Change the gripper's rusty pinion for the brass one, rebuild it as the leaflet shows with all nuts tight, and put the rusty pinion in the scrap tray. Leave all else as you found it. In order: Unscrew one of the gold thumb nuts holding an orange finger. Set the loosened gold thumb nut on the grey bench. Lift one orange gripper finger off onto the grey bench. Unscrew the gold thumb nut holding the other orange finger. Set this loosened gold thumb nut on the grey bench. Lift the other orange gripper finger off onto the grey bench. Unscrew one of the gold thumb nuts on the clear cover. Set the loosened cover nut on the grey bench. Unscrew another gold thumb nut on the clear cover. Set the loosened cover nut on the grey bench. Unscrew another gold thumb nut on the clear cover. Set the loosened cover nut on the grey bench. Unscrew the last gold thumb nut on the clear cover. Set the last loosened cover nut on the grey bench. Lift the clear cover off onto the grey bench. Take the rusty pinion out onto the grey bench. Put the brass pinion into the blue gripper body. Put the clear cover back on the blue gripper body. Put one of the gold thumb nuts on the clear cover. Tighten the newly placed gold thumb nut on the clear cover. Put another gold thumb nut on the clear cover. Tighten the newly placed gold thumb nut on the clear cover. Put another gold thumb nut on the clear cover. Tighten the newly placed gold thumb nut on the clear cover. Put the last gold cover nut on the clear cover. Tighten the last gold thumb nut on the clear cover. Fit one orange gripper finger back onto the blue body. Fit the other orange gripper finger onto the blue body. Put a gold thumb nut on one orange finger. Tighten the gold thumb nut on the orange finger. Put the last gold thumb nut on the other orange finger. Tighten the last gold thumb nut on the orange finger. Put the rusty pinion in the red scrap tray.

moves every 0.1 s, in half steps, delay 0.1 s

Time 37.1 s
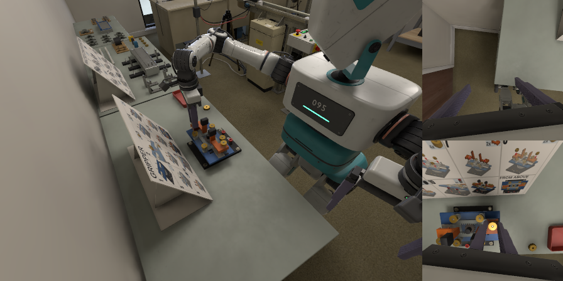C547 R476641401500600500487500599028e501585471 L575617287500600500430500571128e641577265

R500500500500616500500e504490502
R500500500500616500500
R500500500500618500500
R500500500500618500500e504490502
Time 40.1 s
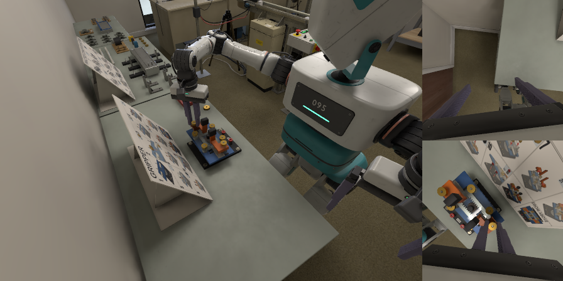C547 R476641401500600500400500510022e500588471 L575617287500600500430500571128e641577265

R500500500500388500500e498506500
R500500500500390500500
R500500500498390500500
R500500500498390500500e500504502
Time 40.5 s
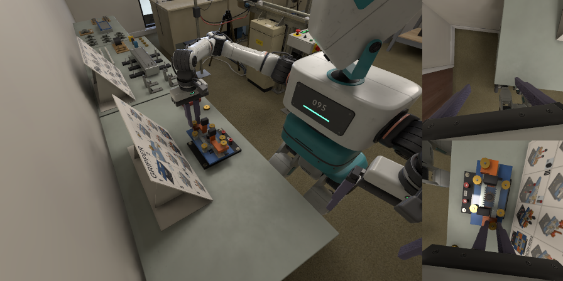C547 R476640401501600500434500425022e500590471 L575617287500600500430500571128e641577265

R500500500500388500500
R500500500500388502500
R500500500500390500500
R500498500500388500500e500502500
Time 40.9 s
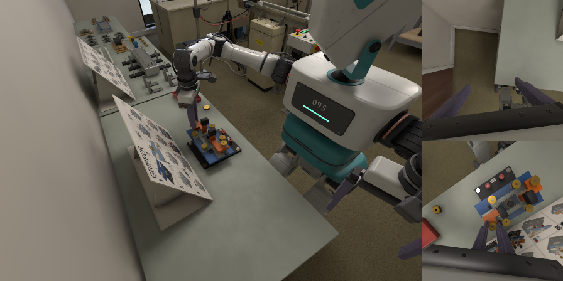C547 R476640401500600500501500400022e499591470 L575617287500600500430500571128e641577265

R500496500500386500500
R500494500498386500500
R500496500500386500500e500502502
R500498500500412500500
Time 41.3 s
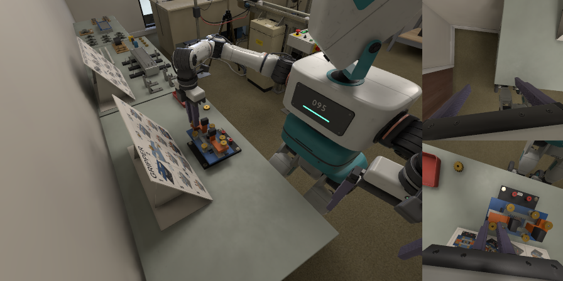C547 R476640402500600500577500436022e499592470 L575617287500600500430500571128e641577265

R500498500500456500500
hold
hold
hold
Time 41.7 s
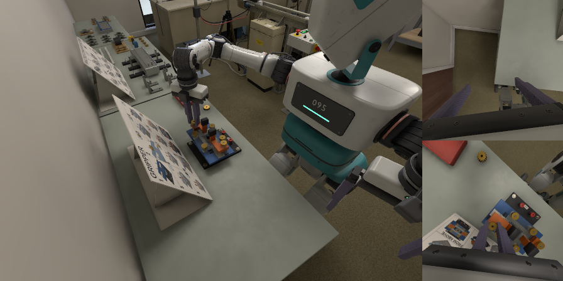C547 R476639402500600500588500452022e499592470 L575617287500600500430500571128e641577265

R500488498
R500478500
R500470500
R498468502500506500500
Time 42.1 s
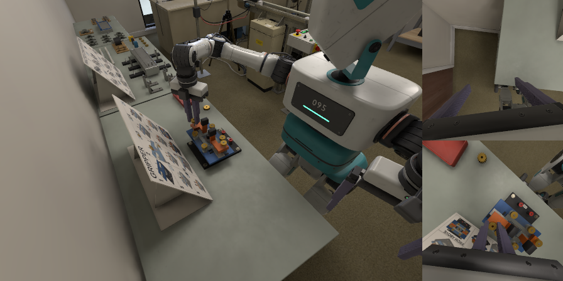C547 R475634402500600500588500452022e499590469 L575617287500600500430500571128e641577265

R492474514500538500500
R485484528500572500500
R479496536500592500500e513496526
R479506538500600500500
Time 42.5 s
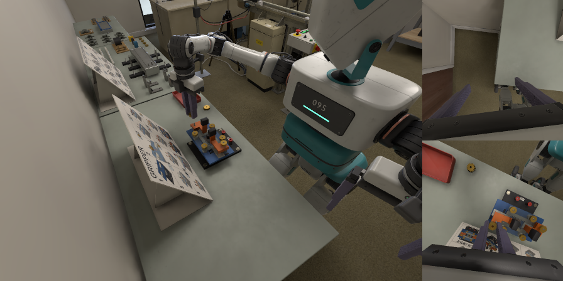C547 R472632408500600500549500413022e500589472 L575617287500600500430500571128e641577265

R481516534500604500500
R481526532500604500500
R481532532502604500500e511510524
R483534532502604500500e512506522
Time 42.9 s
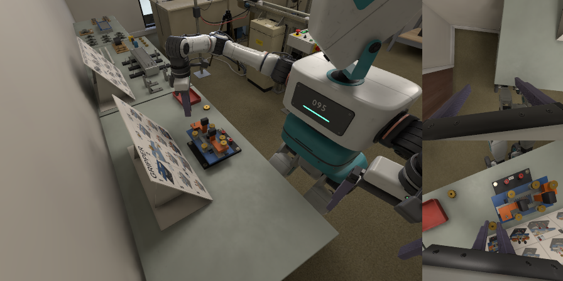C547 R468637414500600500481500402022e503591477 L575617287500600500430500571128e641577265

R483534528500604500500
R485538526500604500500
R488542522500604500500
R490542518500602500500
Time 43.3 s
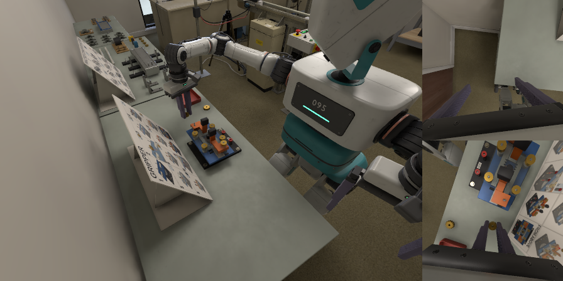C547 R465645420500600500417500444022e505595482 L575617287500600500430500571128e641577265

R490542518500602500500e510508516
R490544518500604500500
R490544516500604500500
R492542514500600500500
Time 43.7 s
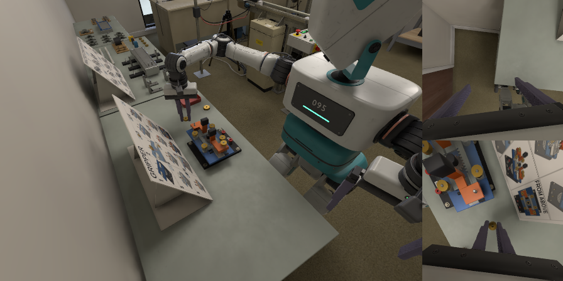C547 R463655423500600500402500519022e506597484 L575617287500600500430500571128e641577265

R494534512500584500500
R494526510500562500500
R496522506500534500500
R500520502
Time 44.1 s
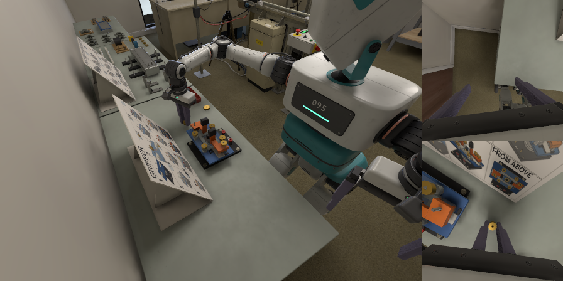C547 R462662425500600500422500563022e507599485 L575617287500600500430500571128e641577265

R502518500
R500516500500500500512
R500510500
hold
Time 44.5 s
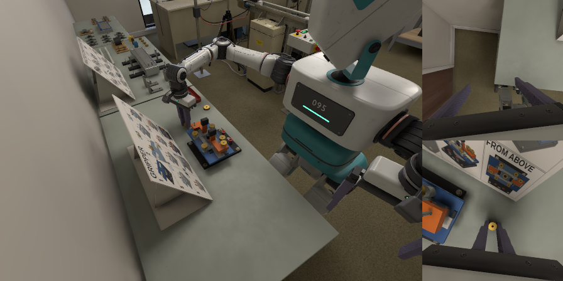C547 R462665425500600500422500563022e507600486 L575617287500600500430500571128e641577265

hold
hold
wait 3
R500480500
R500464500e500484498
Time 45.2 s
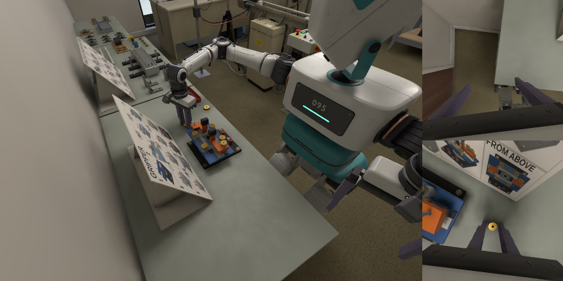C547 R462664425500600500422500563034e507600486 L575617287500600500430500571128e641577265

R500470500
R500482498500496500523
R504466492500476500500
R510438486500452500500
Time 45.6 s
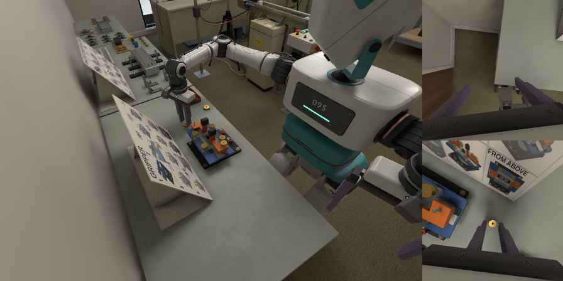C547 R462658425500600500420500560034e507597485 L575617287500600500430500571128e641577265

R514422478500436500500
R521420470500428500500
R529428461502426500500
R537440449502428500500e485466464
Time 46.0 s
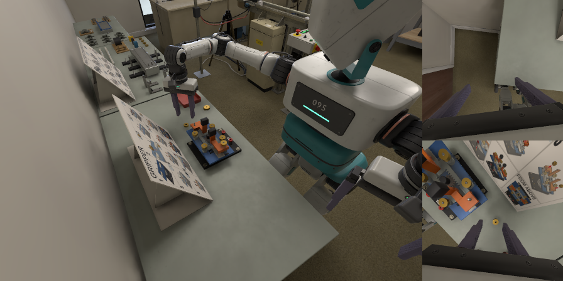C547 R466641420500600499401500515057e504593481 L575617287500600500430500571128e641577265

R541460439500428500500
R543478437500432500500
R537496447500444498500
R529512459500460498500
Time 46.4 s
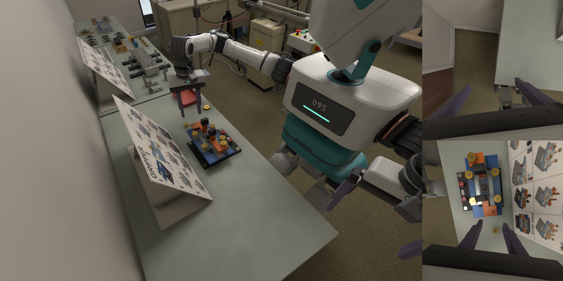C547 R475634407499600500407499463057e501588473 L575617287500600500430500571128e641577265

R516530478500478500500
R504544494
R500546500
R500540500
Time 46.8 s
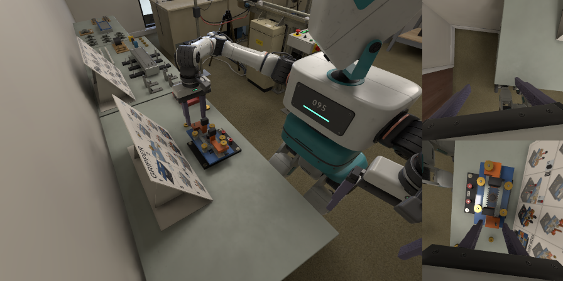C547 R478641403500600500414500450057e500591472 L575617287500600500430500571128e641577265

R500524500
hold
hold
hold
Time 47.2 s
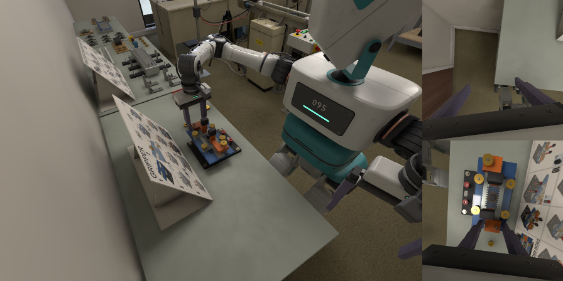C547 R478645403500600500413500450057e500592473 L575617287500600500430500571128e641577265

R500500500500498500500
R500500500500496498460
R500500500500498498460
R500500500500500500460
R500500500500500500460
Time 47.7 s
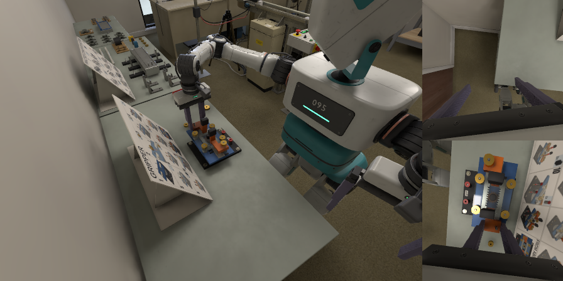C547 R478645403500600500414501449044e500592473 L575617287500600500430500571128e641577265

R500500500498500500490
R500500500500500500490
R500500500500500500490e502494502
R500500500
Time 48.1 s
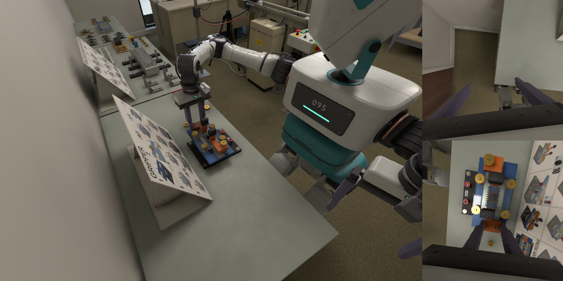C547 R478645403501600500414500449044e500592473 L575617287500600500430500571128e641577265

hold
hold
hold
R500488500
R500474500
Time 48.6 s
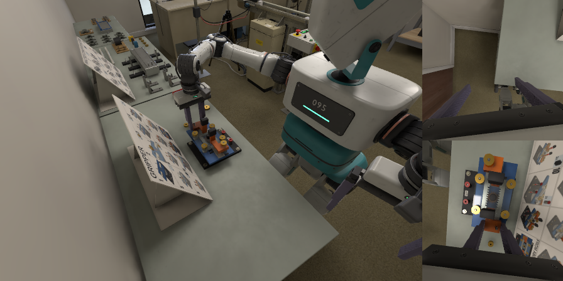C547 R478643403501600500414500449044e500592473 L575617287500600500430500571128e641577265

R500454500
R500442500
R500456500
R500478506
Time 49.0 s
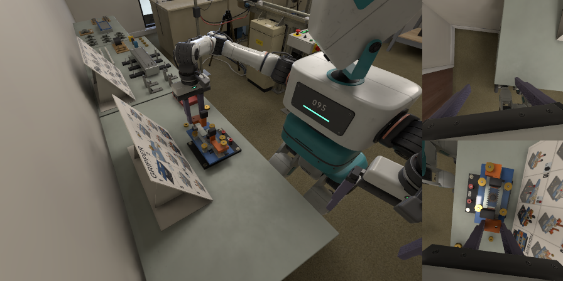C547 R478634403500600500414500449044e500588471 L575617287500600500430500571128e641577265

R495486530
R491488560
R490502578
R488518584e535520563
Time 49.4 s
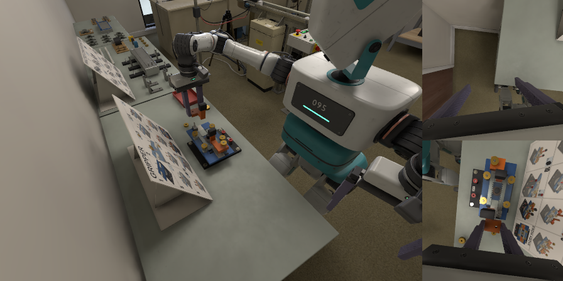C547 R476633414500600499414500449044e504591479 L575617287500600500430500571128e641577265

R488534580
R490546576
R490556570
R491560564
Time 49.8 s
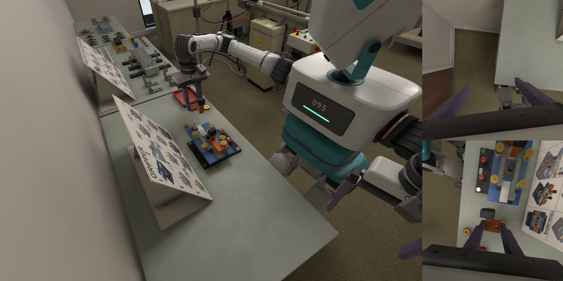C547 R474644432501600499414500449044e512597492 L575617287500600500430500571128e641577265

R493560554
R495556546
R495542534
R496526522
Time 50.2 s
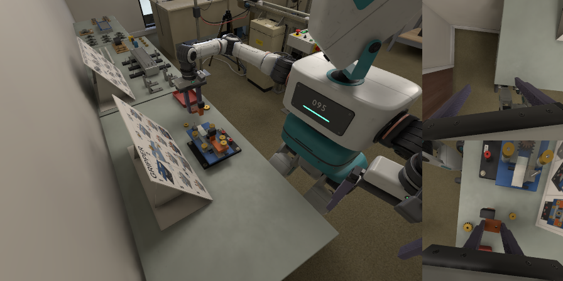C547 R472654441501600499414500449044e518602498 L575617287500600500430500571128e641577265

R498512510
R500502502
hold
hold
R500518500
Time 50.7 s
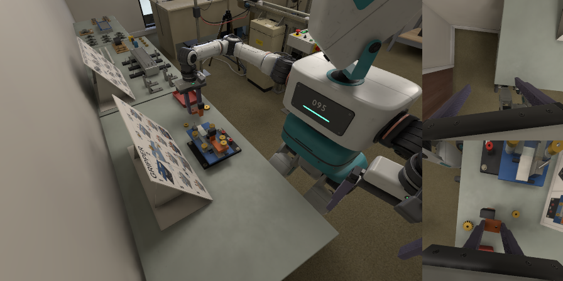C547 R472656442500600500414500449044e519603499 L575617287500600500430500571128e641577265

R500536500
R500534500
R500522500500500502500
R500518500
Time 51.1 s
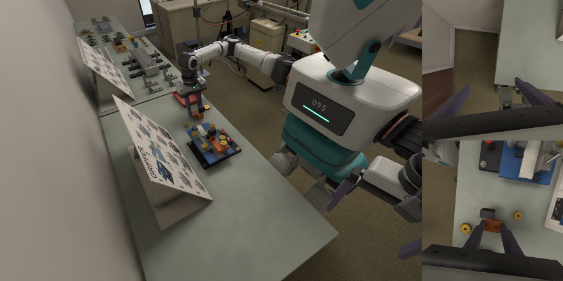C547 R472662442500600500414500449044e520604500 L575617287500600500430500571128e641577265

R502516500500500500513
R500510500
hold
R500502500
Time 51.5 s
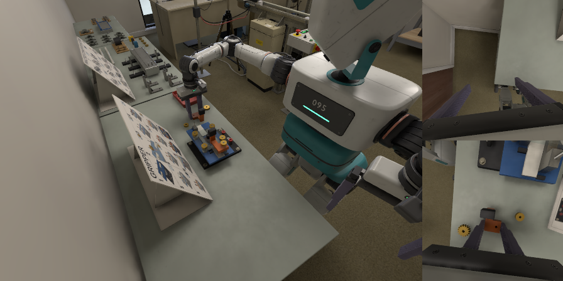C547 R472665442500600500414500449057e520604500 L575617287500600500430500571128e641577265

hold
hold
R500470500
R500442500
R500434500
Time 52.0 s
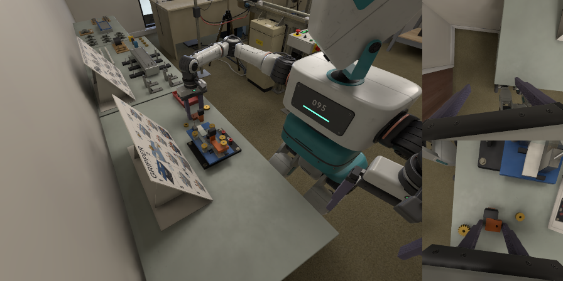C547 R472660442500600500414500449057e520603500 L575617287500600500430500571128e641577265

R500440500
R500442500
R502444494500506500473
R513450474500534500500
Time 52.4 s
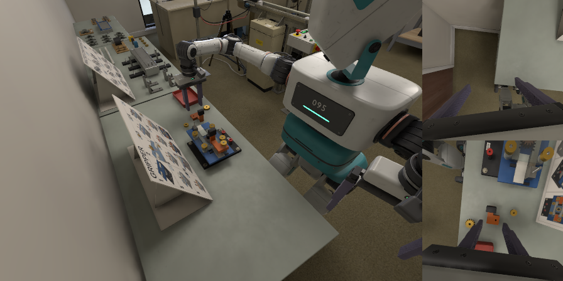C547 R472647442500600500414500449057e518601498 L575617287500600500430500571128e641577265

R523458451500564498500e477472473
R532464431500584498500
R536470421500592500500
R540476417500594500500
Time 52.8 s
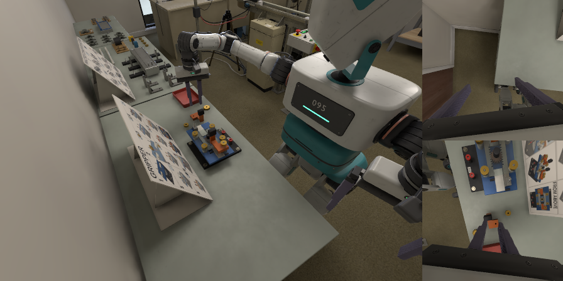C547 R479637428500600500400500506030e512595491 L575617287500600500430500571128e641577265

R538474417500596498500
R538474417498596498500
R538474417498596500500e473458443
R540474417498596500500e477454441
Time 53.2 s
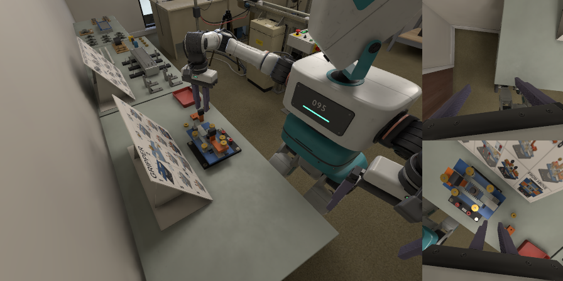C547 R486632412500600500423500564030e504588479 L575617287500600500430500571128e641577265

R540474417498596498500e481452436
R538476415498596498500
R538478417498596500500
R540486415498596500500
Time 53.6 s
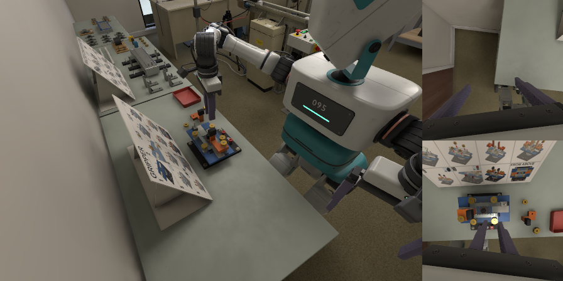C547 R495627393500600500485500599030e501577464 L575617287500600500430500571128e641577265

R540498417498596498500e500458432
R534516427498594500500
R527530443498590500500
R517542464498574500500
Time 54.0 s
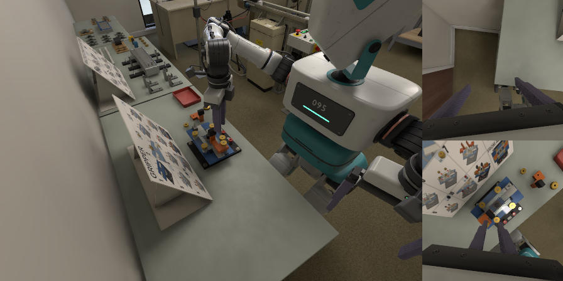C547 R503628377499600501553500585030e501570450 L575617287500600500430500571128e641577265

R506546484498556500500
R502540494498530500500
R500534498
R500530500
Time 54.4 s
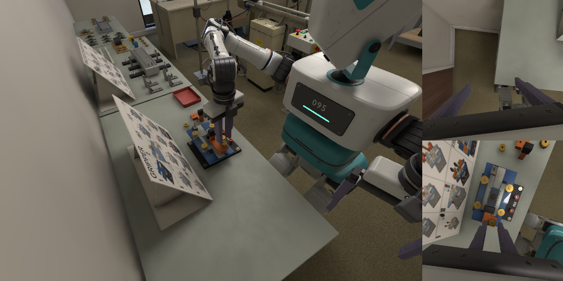C547 R505637373500600500579500562030e500572448 L575617287500600500430500571128e641577265

R500528502
R500516502
R500504500
hold
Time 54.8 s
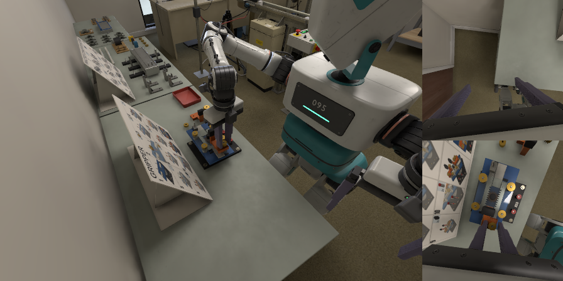C547 R505641373500600500579500562030e499574448 L575617287500600500430500571128e641577265

hold
R500500500500500500470
hold
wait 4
R500500500500476500500e500500500
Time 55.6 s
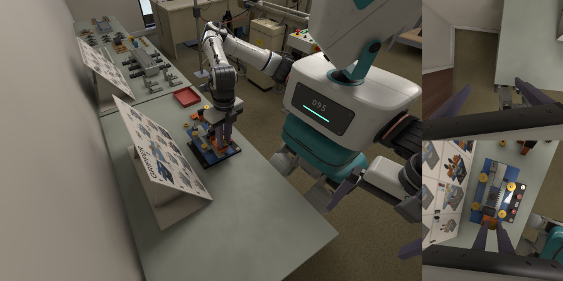C547 R505641373500600500578500562023e499574448 L575617287500600500430500571128e641577265

R500500500500434500500
R500500500500404500500
R500500500500394500500e494514498
R500500500500392500500
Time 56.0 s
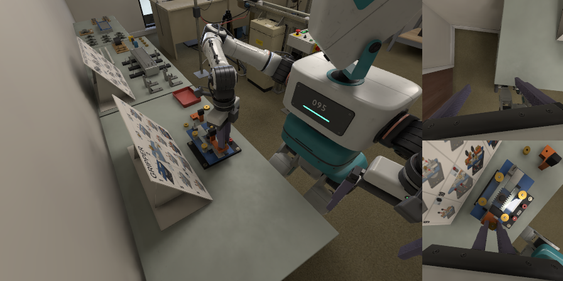C547 R505641373500600500536500593023e498576448 L575617287500600500430500571128e641577265

R500500500500392500500
R500500500500392500500
R500500500500392500500e494514498
R500500500500392500500
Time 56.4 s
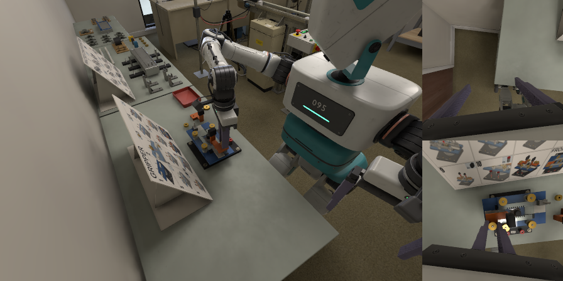C547 R505641373500600500448500585023e496580448 L575617287500600500430500571128e641577265

R500500500500392500500
R500500500500392500500
R500500500500392500500e496514498
R500500500500392500500
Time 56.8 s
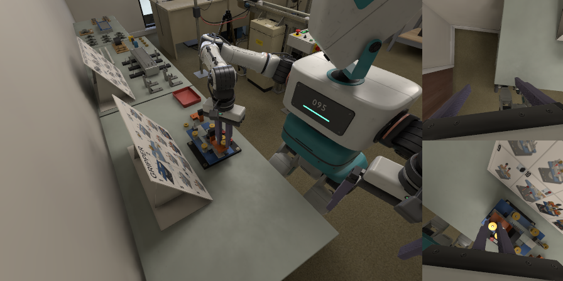C547 R505641373500600500405500530023e495584447 L575617287500600500430500571128e641577265

R498500500500392500500
R498500500500392500500e496512498
R500500500500392502500
R500500500500392502500
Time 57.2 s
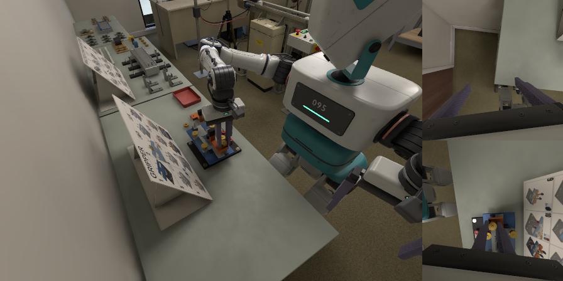C547 R504641373500600500413500451023e494587446 L575617287500600500430500571128e641577265

R500500500500392500500e498510498
R500500500500392500500
R500500500500392500500
R500500498500392500500
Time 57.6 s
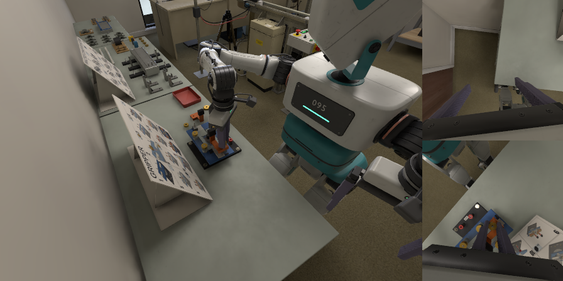C547 R504641373500600500477500403023e493590445 L575617287500600500430500571128e641577265

R500500498500392500500e498508496
R500500500498392500500
R500500500498392500500e500502502
R500500500500392500500e502490502
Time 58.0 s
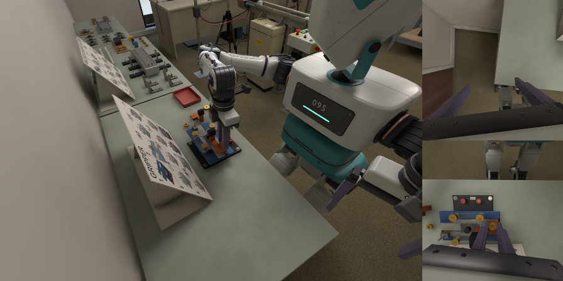C547 R504641373500600500555500417023e493592445 L575617287500600500430500571128e641577265

R500500500500392500500
R500500500500416500510
R500500500500460500506
hold
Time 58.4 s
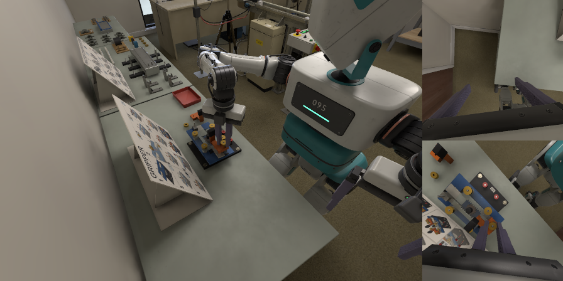C547 R504641373500600500595500470023e493593445 L575617287500600500430500571128e641577265

hold
hold
hold
R500500500500526500500e502490502
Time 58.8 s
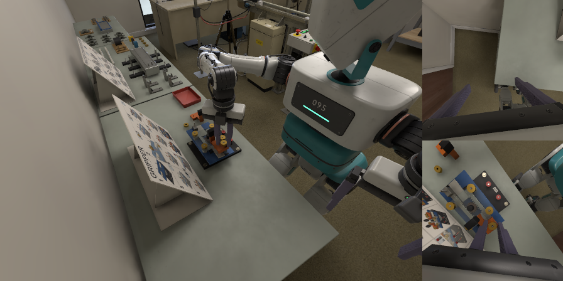C547 R504641373500600500596500471029e493593445 L575617287500600500430500571128e641577265

R500500500500572500500
R500500500500604500500
R500500500500614500500e504484504
R500500500500616500500
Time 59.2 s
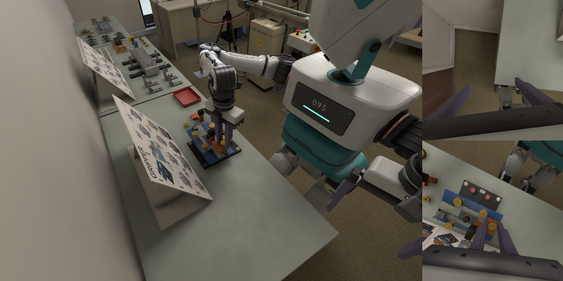C547 R504641373500600500556500417029e493590446 L575617287500600500430500571128e641577265

R500498500500616500500
R500500500500616500500e504484504
R500500500500616500500
R500500500500616500500e506480506
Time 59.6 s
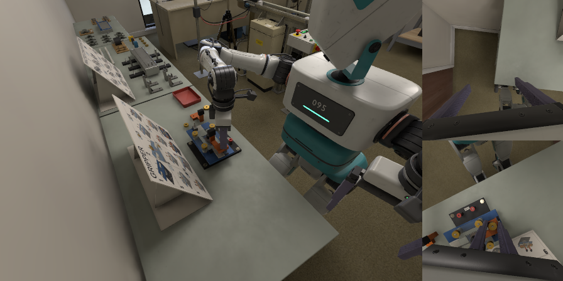C547 R505641373500600500471500404029e494586446 L575617287500600500430500571128e641577265

R500500500500616500500
R500500500500616500500
R500500500500616500500e506482504
R500500500500616500500
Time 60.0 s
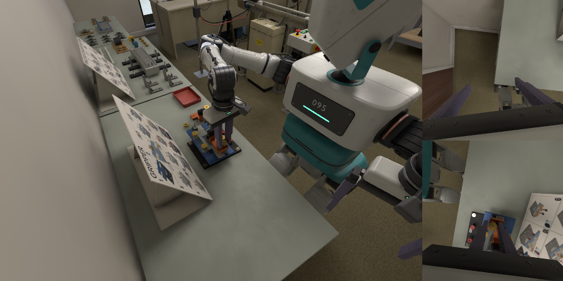C547 R504641373500600500404500472029e495582447 L575617287500600500430500571128e641577265

R500500500500616500500
R500500500500616500500e506482502
R500500500500616500500
R500500500500616500500
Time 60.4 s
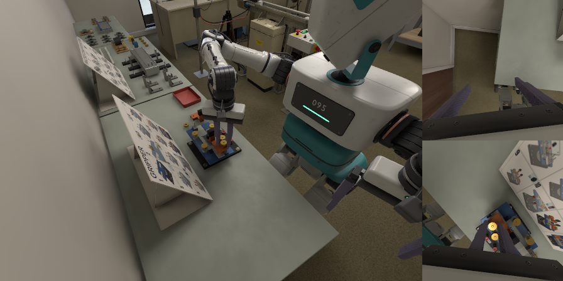C547 R504641373500600500411500546029e497579448 L575617287500600500430500571128e641577265

R500500500498616500500e508482504
R500498498498614500500
R500500500500614498500e510476502
R500500500500616498500
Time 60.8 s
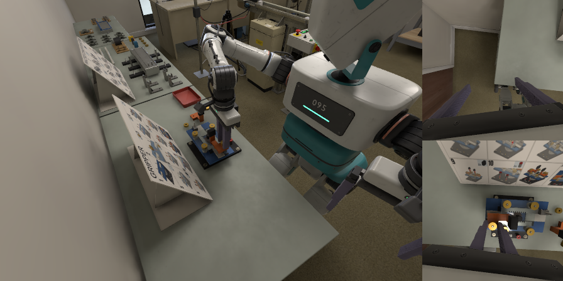C547 R504641373500600500479500598029e498574448 L575617287500600500430500571128e641577265

R500500500500616500500
R502500500500616500500e512478500
R500500500500616500500
R500498500500590500500
